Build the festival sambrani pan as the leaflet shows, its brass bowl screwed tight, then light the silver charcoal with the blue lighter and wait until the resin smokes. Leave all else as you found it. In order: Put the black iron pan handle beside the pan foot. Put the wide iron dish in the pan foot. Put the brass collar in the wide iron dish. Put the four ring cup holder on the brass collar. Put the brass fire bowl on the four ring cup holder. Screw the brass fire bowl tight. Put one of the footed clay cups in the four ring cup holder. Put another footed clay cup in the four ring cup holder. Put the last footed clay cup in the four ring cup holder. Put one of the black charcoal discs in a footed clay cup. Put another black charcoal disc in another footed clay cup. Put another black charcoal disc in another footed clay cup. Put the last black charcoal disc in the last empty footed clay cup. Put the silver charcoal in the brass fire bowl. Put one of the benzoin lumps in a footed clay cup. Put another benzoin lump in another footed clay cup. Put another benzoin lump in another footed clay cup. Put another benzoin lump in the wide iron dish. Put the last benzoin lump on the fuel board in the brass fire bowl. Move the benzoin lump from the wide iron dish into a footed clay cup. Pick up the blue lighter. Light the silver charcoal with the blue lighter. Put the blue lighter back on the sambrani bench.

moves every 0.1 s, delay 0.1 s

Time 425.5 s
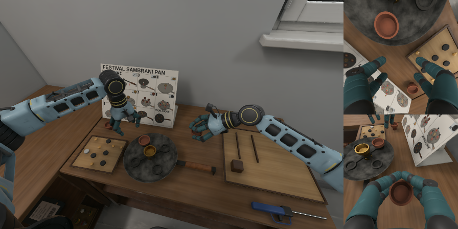C545 R524609340428565526533499594000t519496630i519507630m481530631r481471631e607576262 L452612347501600500422501437056t519536631i519464631m481464631r481536631e396560295 E512545

R468499487500486500500 L465501519501488500500
R468499487500486500500e482500517 L466501519501489500500
R468499487500486500500 L466501519501489500500
R468499487500487500500 L466501520501488501500
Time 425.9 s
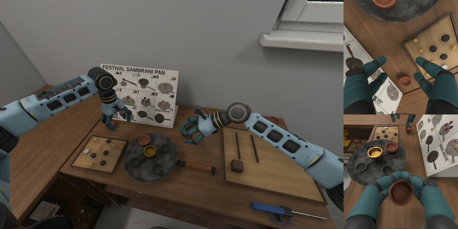C545 R512609336424564512515500599000t519496630i519507630m481530631r481471631e601577268 L439613355501600500433501426056t519536631i519464631m481464631r481536631e393560293 E512545

R468499487500487500500 L466502520500487501500
R468499487500487500500 L467504519500486501500e502497502
R469499487500487500500 L469507518501487500500
R469499487500487500500 L471511517501488501500
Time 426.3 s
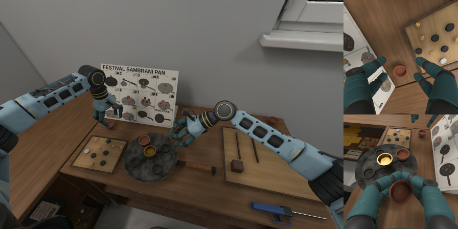C545 R503609332424565502502500600000t519496630i519507630m481530631r481471631e595577272 L429614361501600500443500418056t519536631i519464631m481464631r481536631e394560293 E512545

R473501489500489500500 L475514515501489501500
R478503491500491500500 L480516513501489501500
R486506494501494500500 L485515510501490500500
R492509496 L489513508501492500500
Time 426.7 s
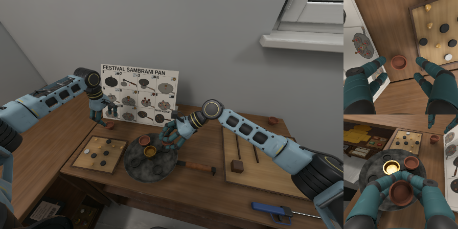C545 R493611329424565492489500599000t519496630i519507630m481530631r481471631e587578276 L421620367501600501455501410056t519536631i519464631m481464631r481536631e396561294 E512545

R497509498 L492510505501494500500
R499508498 L494506503500496501500
L497503501
R501502499 L499501500
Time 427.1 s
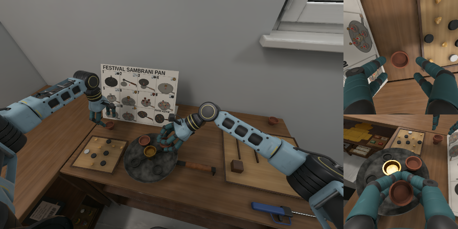C545 R492613329424565491488499599000t519496630i519507630m481530631r481471631e586579276 L418622369500600501460501408056t519536631i519464631m481464631r481536631e396562295 E512545

hold
hold
hold
hold
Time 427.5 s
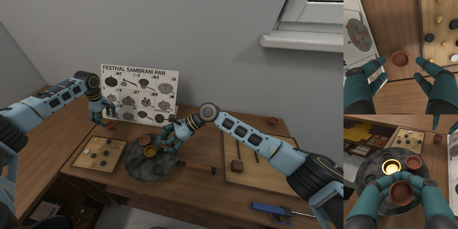C545 R492614329424565492488499599000t519496630i519507630m481530631r481471631e586580276 L418623369500600501461501408056t519536631i519464631m481464631r481536631e397562295 E512545

hold
hold
R502499499
hold
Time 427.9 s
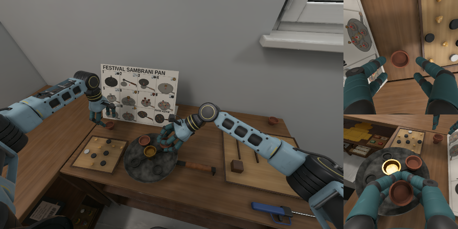C545 R492614329424565492488499599000t519496630i519507630m481530631r481471631e586580276 L418623369500600501461501408056t519536631i519464631m481464631r481536631e397562295 E512545

hold
hold
hold
hold
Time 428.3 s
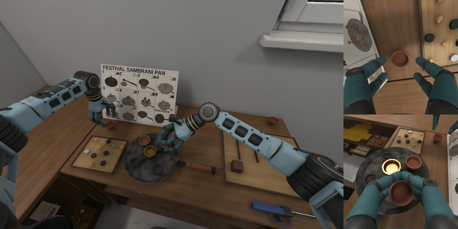C545 R493614329424565492488499599000t519496630i519507630m481530631r481471631e586580276 L418623369500600501461501408056t519536631i519464631m481464631r481536631e397562295 E512545

hold
hold
hold
hold
